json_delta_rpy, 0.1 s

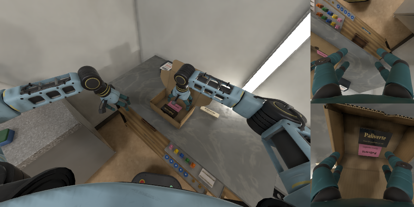R 533 -84 114, 15 -8 -99, 44 90 -1, 101, tips 19 -58 131, 19 59 131, -19 59 131, -19 -59 132. L 441 231 147, 17 -21 -96, 3 98 -21, 64, tips 19 40 131, 19 -41 131, -19 -40 131, -19 40 131. Base. Head 7 53. Camera 127 10 615, 60 7 -80, 12 -99 0

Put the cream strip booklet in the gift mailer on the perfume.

{"right": {"position": {"x": 0.1, "y": -0.5, "z": 0.1}, "grip": 0.89}, "left": {"grip": 0.58}}
